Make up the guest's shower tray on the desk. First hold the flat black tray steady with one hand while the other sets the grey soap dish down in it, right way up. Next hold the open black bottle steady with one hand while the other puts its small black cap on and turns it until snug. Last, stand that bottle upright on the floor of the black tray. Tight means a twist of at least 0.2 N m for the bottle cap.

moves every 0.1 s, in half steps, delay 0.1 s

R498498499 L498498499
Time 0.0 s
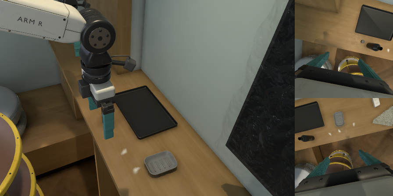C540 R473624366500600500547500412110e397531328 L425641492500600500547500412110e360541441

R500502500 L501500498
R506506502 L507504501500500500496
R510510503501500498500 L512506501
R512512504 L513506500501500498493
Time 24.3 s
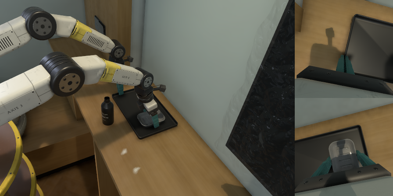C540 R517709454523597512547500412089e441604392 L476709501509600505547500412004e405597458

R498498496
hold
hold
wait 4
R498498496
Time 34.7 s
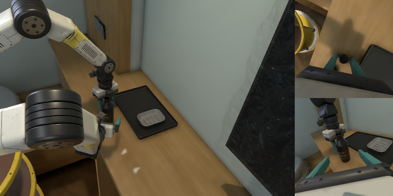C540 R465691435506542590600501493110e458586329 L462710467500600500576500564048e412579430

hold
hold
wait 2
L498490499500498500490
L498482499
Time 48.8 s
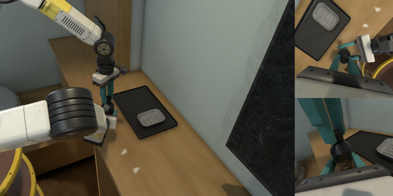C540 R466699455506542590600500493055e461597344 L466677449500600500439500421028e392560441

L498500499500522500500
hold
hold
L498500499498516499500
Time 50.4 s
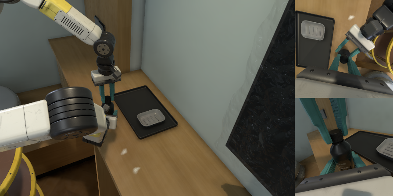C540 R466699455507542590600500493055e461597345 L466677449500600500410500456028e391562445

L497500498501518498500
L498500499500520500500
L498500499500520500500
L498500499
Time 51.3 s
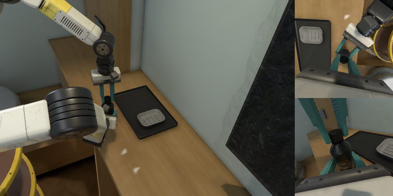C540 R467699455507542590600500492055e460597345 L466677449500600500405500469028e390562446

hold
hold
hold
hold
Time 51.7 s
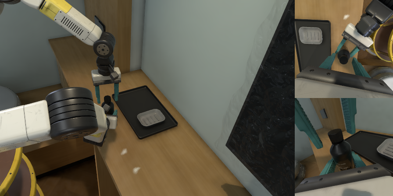C540 R466699455506542590600500494055e461597344 L466677449500600500405500470064e391562446

hold
L498494499
L498488499500500500505
L498482499
L498478499500500500509e495500506
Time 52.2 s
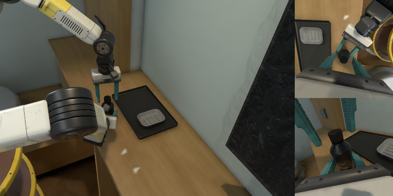C540 R466699455506542590600500494055e461597344 L466675449500600500405500470064e390561446

L497474500
L494470501500500500516
L496464499
L495460503500500500508
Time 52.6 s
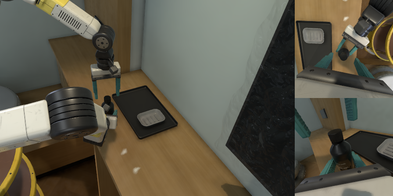C540 R466699455506543590600500494055e461597344 L466670449500600500405500470080e388560446

L486454512
L475452519500500500510
L460452532
L448454543500500500511
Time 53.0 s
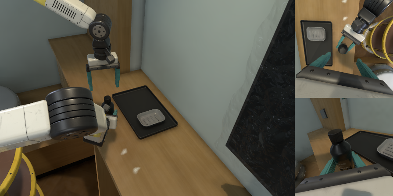C540 R466699455506542590600500494055e461597344 L461659453500600500405501470098e380554446

L439456551
L438458553
L440464547
L444472542
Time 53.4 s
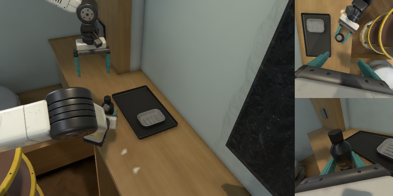C540 R466699455506543590600500494055e461597344 L448650465501600500405501470109e368547447

L446476539
L448480538
L452484536
L458486531
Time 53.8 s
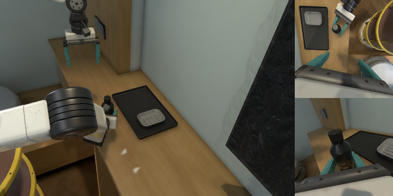C540 R466699455506543590600500494055e461597344 L437646473501600500405501470109e359543447

L465488526
L473490522
L478494518
L482494514
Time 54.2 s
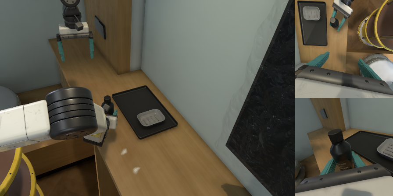C540 R466699455506543590600500494055e461597344 L431644479500600500405501470109e355542447

L484496510
L488498509
L492498504
hold
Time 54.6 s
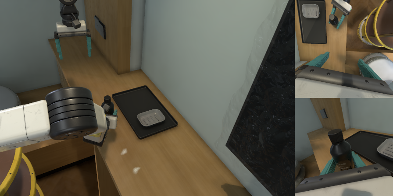C540 R466699455506543590600500494055e461597345 L429644481500600500405500470109e354542447

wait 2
R498496499
R498494499
R500490500
R500486500
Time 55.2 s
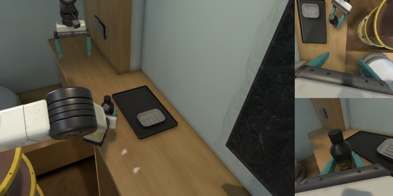C540 R466699455506543590600500493055e460596344 L428644481500600500405500470109e353542447

R498486499
R500484500
R502482501501502498500
R500482503
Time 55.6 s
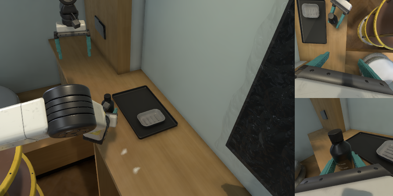C540 R467696455506542590600500493055e460595344 L428644481500600500405500470109e353542447

R499482504
R503482505
R507482511500504500500
R512482517500506500500
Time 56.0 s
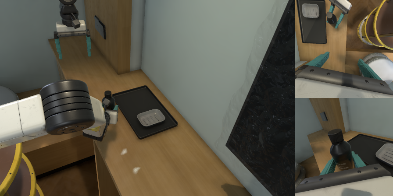C540 R468692457508542590600500491055e459591345 L428644481500600500405500470109e353542447

R521484529500508500500
R530484539500508500500
R537486547500508500500
R542486553500510500500
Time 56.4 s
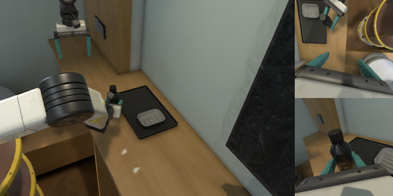C540 R474690466513542590599500486055e458591351 L428644481500600500405500470109e353542447

R546490554500512500500
R548494553501510498500
R555500550501510498500
R560500550500512500500
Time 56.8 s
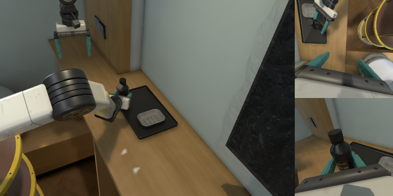C540 R486689478520542589598500478055e457596359 L428644481500600500405500470109e353541447

R557502550500512500500
R551504545500512500500
R541506532500510500500
R530508521501508498500
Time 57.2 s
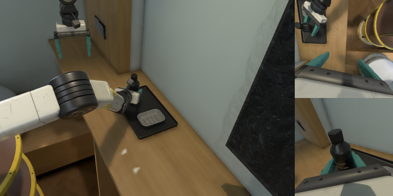C540 R497691488526543587596501471055e456603367 L428644481500600500405500470109e353541447

R520512510501506498500
R511516506
R506516502
R503516500500502500500
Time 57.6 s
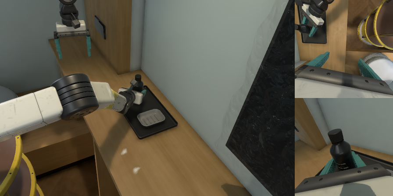C540 R500694490529542586595500468055e456606369 L428644481500600500405500470109e353541447

R501512498
R498508499
R498504499
R498502499
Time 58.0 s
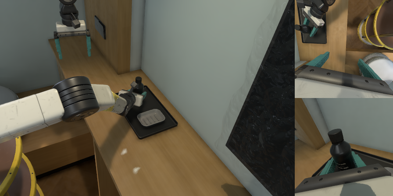C540 R501697490529542586595500468055e456609371 L428644481500600500405500470109e353541447

R500502497
R500500497
R500500497
R498500499
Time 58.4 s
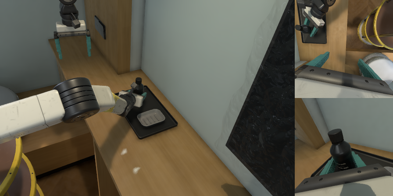C540 R501698490529542586595500468055e456610371 L428644481500600500405500470109e353541447

hold
R497500498
hold
hold
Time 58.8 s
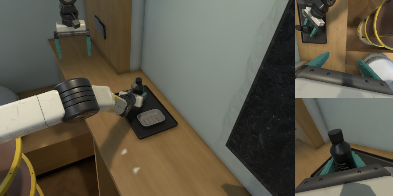C540 R501698490529542586595500468055e456610371 L428644481500600500405500470109e353541447

R497500498500500500540
R497500498500500500540
R497500498500500500540
R497500498500500500540
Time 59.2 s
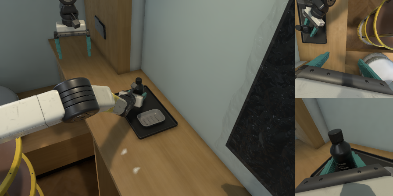C540 R501698490529542586595500468055e456610371 L428644481500600500405500470109e353542447

R497500498500500500540
R498498499500500500540
hold
hold
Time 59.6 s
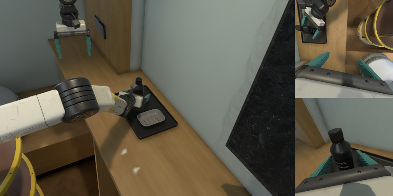C540 R501699490529543586595500468095e456610371 L428644481500600500405500470109e353542447

hold
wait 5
R498496496
hold
hold
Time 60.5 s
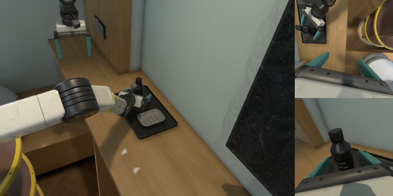C540 R501699490529543586595500468110e456610371 L428644481500600500405500470109e353541447

R498498499
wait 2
R495496493
R494492488
R494490482
R492490478
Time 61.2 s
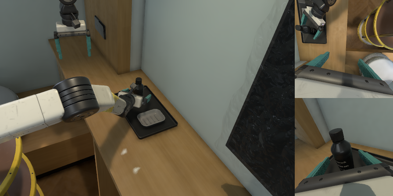C540 R500698489529542586595500468110e456608370 L428644481500600500405500470109e353542447

R490488474
R489484469
R487480462
R485474455
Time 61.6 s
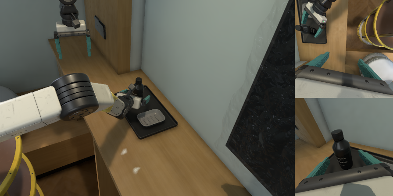C540 R498695482529543586595500467110e456602366 L428644481500600500405500470109e353542447

R481472450
R479470446
R480466441
R481460437
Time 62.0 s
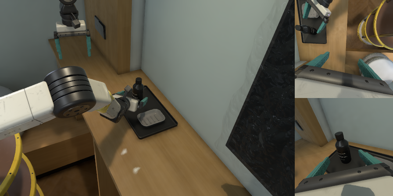C540 R494689471530543586594500467110e456591357 L428644481500600500405500470109e353542447

R481456434
R482456432
R482454432
R482452435
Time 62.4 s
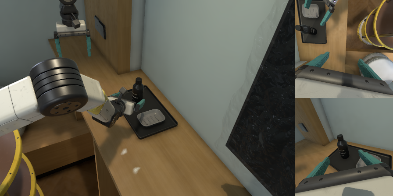C540 R491680456530543585594500467110e453579346 L428644481500600500405500470109e353542447

R483452441
R484454446
R487458452
R489462459
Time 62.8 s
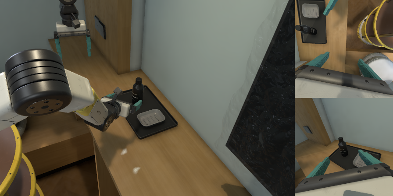C540 R487670444530543585594500467110e448569335 L428644481500600500405500470109e353542447

R492468468
R495474473
R494478478
R496482482
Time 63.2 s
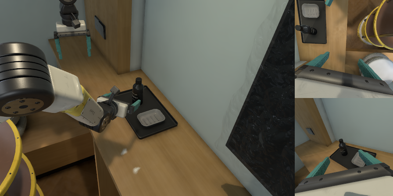C540 R486663437529543585595500467110e444563329 L428644481500600500405500470109e353542447

R497486488
R499488489
R498492493
hold
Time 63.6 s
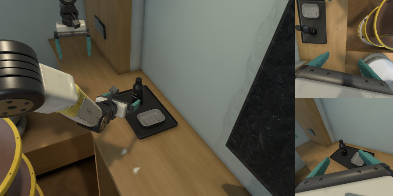C540 R486660434529543586595500467110e443562327 L428644481500600500405500470109e353542447

hold
hold
hold
hold
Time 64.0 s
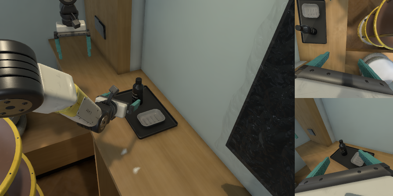C540 R486660434529543586595500468110e443562327 L428644481500600500405500470109e353542447

hold
hold
hold
hold
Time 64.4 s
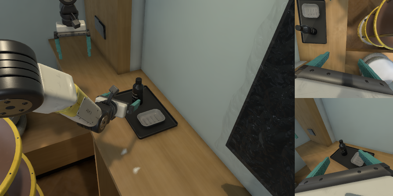C540 R486660434529542586595500468110e443562327 L428644481500600500405500470109e353542447

done
